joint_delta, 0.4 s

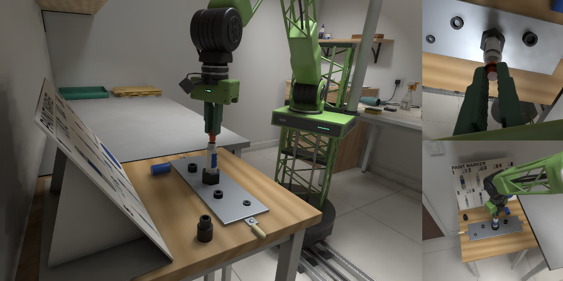R joints -4 41 90 0 49 0, 924 64 939, 0 0 -100, 7 -100 0, 13. Torso joints 580. Base. Camera 1392 436 1139, -73 -59 -34, -63 77 3

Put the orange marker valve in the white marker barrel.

R500510507500483500495 B500500500
